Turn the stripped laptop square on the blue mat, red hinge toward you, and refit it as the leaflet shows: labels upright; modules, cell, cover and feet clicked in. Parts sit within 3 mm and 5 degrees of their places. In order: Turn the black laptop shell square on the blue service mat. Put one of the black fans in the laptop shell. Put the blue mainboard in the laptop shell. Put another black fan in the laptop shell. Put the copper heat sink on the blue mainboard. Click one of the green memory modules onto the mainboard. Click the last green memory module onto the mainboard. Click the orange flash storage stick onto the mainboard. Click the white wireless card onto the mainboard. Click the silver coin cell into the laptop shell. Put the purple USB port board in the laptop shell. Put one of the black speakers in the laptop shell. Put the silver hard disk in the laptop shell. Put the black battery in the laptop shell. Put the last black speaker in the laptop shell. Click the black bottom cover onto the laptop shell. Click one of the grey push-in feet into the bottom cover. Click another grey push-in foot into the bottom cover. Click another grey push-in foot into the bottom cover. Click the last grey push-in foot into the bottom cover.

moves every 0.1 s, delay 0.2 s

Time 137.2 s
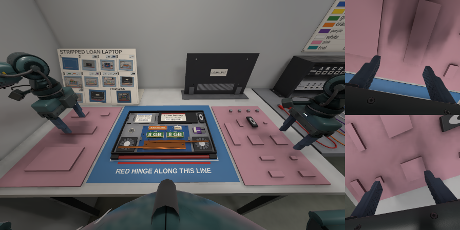C542 R608588318499600501514500599075e633539247 L403581329501600500500500600075e370526262 E498541

hold
hold
B504500505
B516499519
B531498536
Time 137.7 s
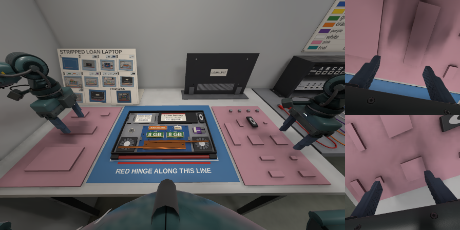C541 R608588318499600501514499599075e633539246 L403581329500600500500500600075e370526262 E498541

B539498546
B536498543
B523499528
hold
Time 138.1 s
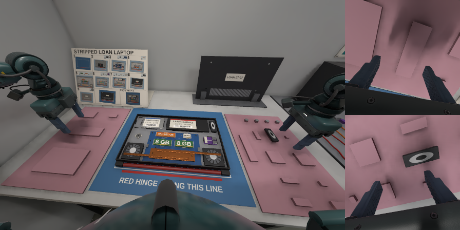C542 R608588317499600500514500599075e633539242 L403581328500600499500501600075e371526261 E498541

hold
hold
hold
hold
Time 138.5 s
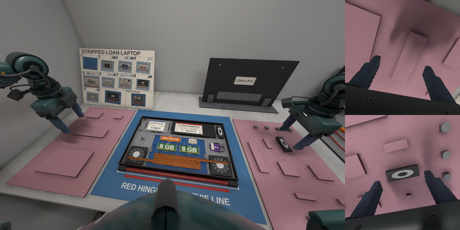C541 R608588318499600500514500599075e633539247 L403581329500600500500500600075e370527262 E498541

hold
R500509501
R500517502
R500519502
R500515501
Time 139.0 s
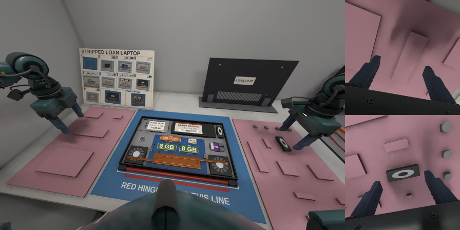C542 R608589318499600501514499599075e633539247 L403581329500600500500500600075e370526262 E498541

R500509500
R500503500
R500501500
hold
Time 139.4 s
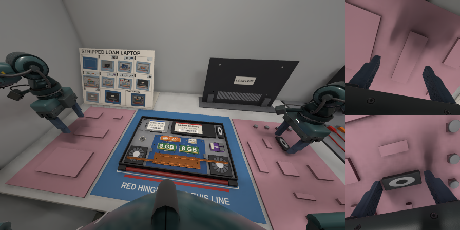C542 R608595318499600500514500599075e633540247 L403581329500600500500500600075e370526262 E498541

hold
hold
R500500500500500500460
R500500500500500500460
R500500500500500500460
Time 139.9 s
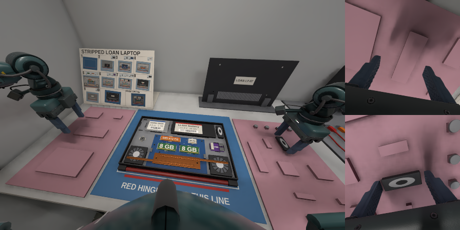C542 R608596318499600501514500599075e633540247 L403581329500600500500500600075e370526262 E498541

R500500500500500500490
R500500500500500500490
R500500500500500500490
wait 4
R496485501
R489473502
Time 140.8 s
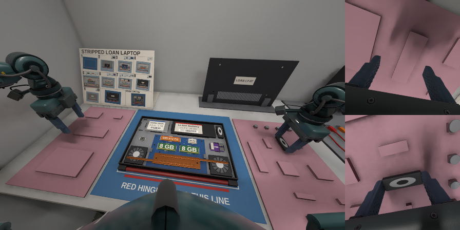C542 R608596318499600501514500599065e633540247 L403581329500600500500500600075e370526262 E498541

R468477506
R447489510
R437496512501499500500
R435499512e485488544
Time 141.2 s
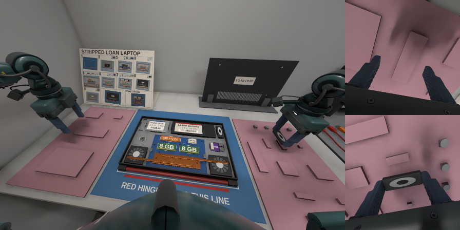C541 R598588320500600501514499599065e632538251 L403581329500600500500500600075e370526262 E498541

R435500512e481484546
R434500512e475487550
R435499512e470490550
R434500512e465491549
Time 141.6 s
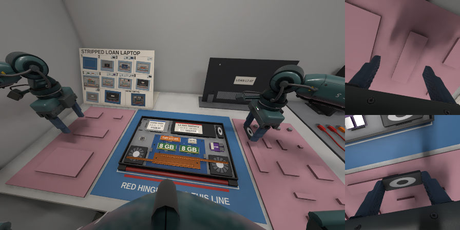C542 R571587325500600501513499599065e626533269 L403581329500600500500500600075e370526262 E498541

R435500513501500500500e459491547
R435500513e454492544
R434500513501500501500e450493540
R434500512
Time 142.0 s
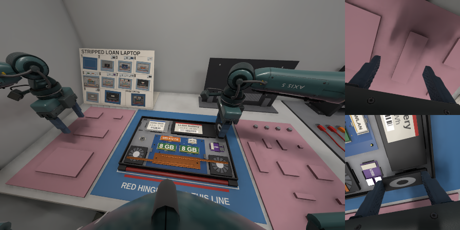C542 R543587330500600501513499599065e611529291 L403581329500600500500500600075e370526262 E498541

R436499512
R436499513501500500500
R435500513
R434500513
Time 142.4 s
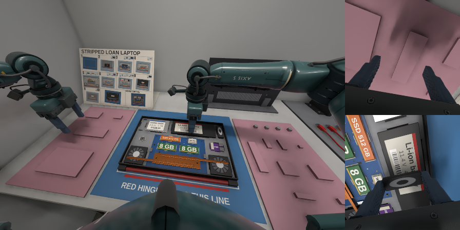C542 R511587336500600502514498599065e581526309 L403581329500600500500500600075e370526262 E498541

R435500513502500501500
R435500513
R435500513
R440501513
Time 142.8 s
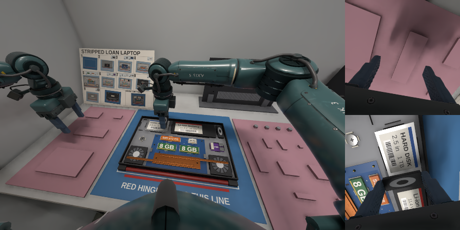C542 R486587340500600502514498599065e561527313 L403581329500600500500500600075e370526262 E498541

R458508509
R478515506
R493513504
R499506502
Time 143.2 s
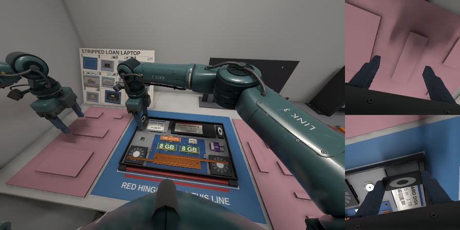C542 R465589344500600503514497599065e534531311 L403581329500600500500500600075e371526262 E498541

hold
hold
R501500501
hold
hold
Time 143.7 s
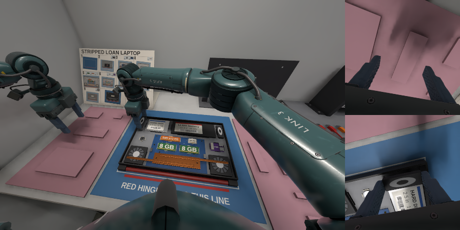C542 R464592345499600503514497599065e532533311 L403581329500600500500500600075e370526262 E498541

R500502500
R501504500
R501506500500500499500
R500508500
R499507500
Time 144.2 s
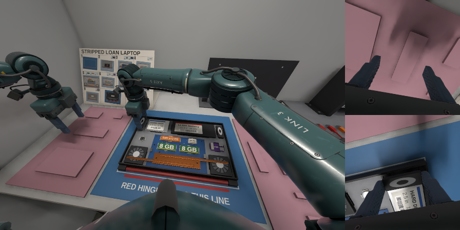C542 R464593345499600503514497599065e532533311 L403581329500600500500500600075e370526262 E498541

R500505500
R500503500
R500502500
hold
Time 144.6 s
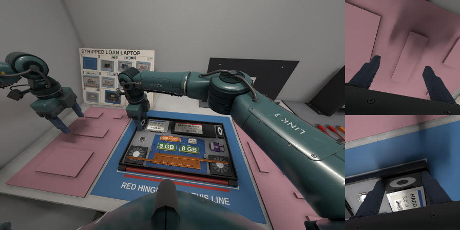C542 R464595345500600503514497599065e531535311 L403581329500600500500500600075e370526262 E498541

hold
R500501500500500500510
R500501500500500500504
hold
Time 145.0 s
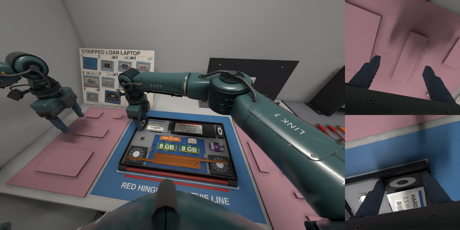C542 R464596345500600503514497599069e531535311 L403581329500600500500500600075e370526262 E498541

hold
hold
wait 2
R502486500 L511497508500499500493
R507472500500500500497 L523494517501498500483
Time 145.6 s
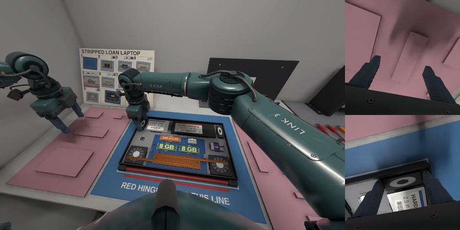C541 R464596345500600503514497599069e531535311 L403581329500600500500500600075e370526262 E498541

R525469499 L537492525502497500500
R544477497 L547491529505497500489
R557486496e561485507 L554490529508498501500e525485532
R562492495499500500495e565489502 L556492525511498501494e524487527
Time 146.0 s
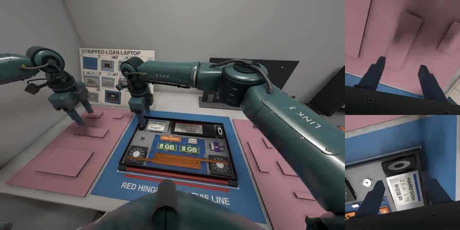C541 R471586344500600504514496599066e537530312 L415578337500600502497498600054e375524270 E498541

R565495495498500500500e565493497 L558493521515498501500e523488523
R565496495498500500497 L558495518518499501496e523489520
R566496495 L560496515521499501500e524488519
R565496495499500500500 L560497512522500501496
